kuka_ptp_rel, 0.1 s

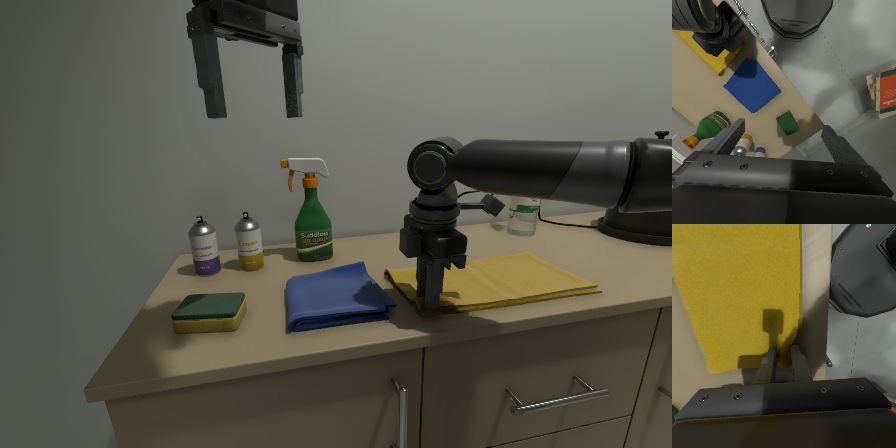R joints 8 -2 85 -5 -90 -43, 450 -217 22, 4 -4 -100, -71 70 -6, 20. L joints 58 -19 61 -5 -116 26, 598 -42 309, 0 0 -100, 0 100 0, 110. Torso joints 884. Camera 299 244 286, 55 -79 -29, -83 -56 -4

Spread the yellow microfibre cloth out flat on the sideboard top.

R: PTP_REL {A1 0.02, A2 -0.04, A3 0.18, A4 -0.04, A5 -0.20, A6 -0.01}
